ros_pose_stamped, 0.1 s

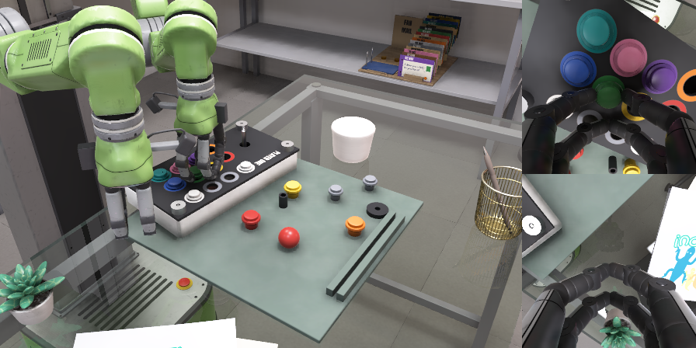R 462 -248 113, -3 -2 -100, 73 -68 -1, 0, tips 18 -4 146, 18 5 146, -18 5 146, -18 -4 146. L 409 -35 69, 0 0 -100, -30 95 0, 24, tips 19 19 147, 18 -21 147, -18 -6 142, -18 7 143. Base. Camera 912 -600 551, -47 69 -55, 84 55 -2
right_pose: {position: {x: 0.4616, y: -0.2480, z: 0.1133}, orientation: {x: 0.917, y: 0.398, z: -0.016, w: 0.003}}
right_gripper: {position: 0.0000}
right_thumb: {thumb_x: 0.0182, thumb_y: -0.0035, thumb_z: 0.1461}
right_index: {index_x: 0.0184, index_y: 0.0053, index_z: 0.1463}
right_middle: {middle_x: -0.0184, middle_y: 0.0053, middle_z: 0.1459}
right_ring: {ring_x: -0.0184, ring_y: -0.0037, ring_z: 0.1462}
left_pose: {position: {x: 0.4086, y: -0.0349, z: 0.0687}, orientation: {x: 0.151, y: -0.989, z: 0.000, w: 0.000}}
left_gripper: {position: 0.0237}
left_thumb: {thumb_x: 0.0187, thumb_y: 0.0191, thumb_z: 0.1467}
left_index: {index_x: 0.0184, index_y: -0.0206, index_z: 0.1468}
left_middle: {middle_x: -0.0184, middle_y: -0.0063, middle_z: 0.1423}
left_ring: {ring_x: -0.0184, ring_y: 0.0068, ring_z: 0.1426}
base: {forward: 0.0000, left: 0.0000, turn_left: 0.000}

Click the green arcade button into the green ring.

right_pose: {position: {x: 0.4616, y: -0.2480, z: 0.1132}, orientation: {x: 0.917, y: 0.398, z: -0.016, w: 0.004}}
right_thumb: {thumb_x: 0.0183, thumb_y: 0.0055, thumb_z: 0.1420}
right_index: {index_x: 0.0184, index_y: -0.0084, index_z: 0.1399}
right_middle: {middle_x: -0.0184, middle_y: -0.0064, middle_z: 0.1405}
right_ring: {ring_x: -0.0184, ring_y: 0.0087, ring_z: 0.1403}
left_pose: {position: {x: 0.4088, y: -0.0350, z: 0.0691}, orientation: {x: 0.151, y: -0.989, z: 0.000, w: 0.000}}
left_gripper: {position: 0.0251}
left_thumb: {thumb_x: 0.0187, thumb_y: 0.0209, thumb_z: 0.1464}
left_index: {index_x: 0.0184, index_y: -0.0219, index_z: 0.1470}
left_middle: {middle_x: -0.0184, middle_y: -0.0079, middle_z: 0.1424}
left_ring: {ring_x: -0.0184, ring_y: 0.0084, ring_z: 0.1426}
